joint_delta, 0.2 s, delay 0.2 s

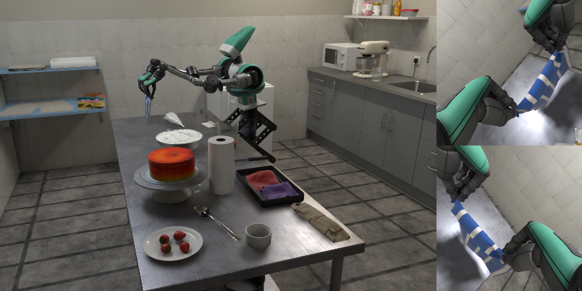R joints 91 7 -37 42 43 -76 -1, 738 -94 1039, 2 1 -100, 93 37 2, 0, tips 14 37 125, 20 49 125, 4 50 125, -13 47 122, -27 49 109. L joints 91 7 -44 45 47 -76 5, 731 74 1037, 2 0 -100, -94 35 -2, 0, tips 15 -37 125, 21 -49 125, 3 -47 125, -12 -47 122, -28 -49 109. Torso joints 218. Base. Camera 1143 2637 1594, -31 -89 -34, -94 33 -1

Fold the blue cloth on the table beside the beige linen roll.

R534509513541504431521500t503520492i499489495m500495497r500500500l499501500 L548499516507507442506500t502481493i498510496m502504497r500499500l500499500 B500500500
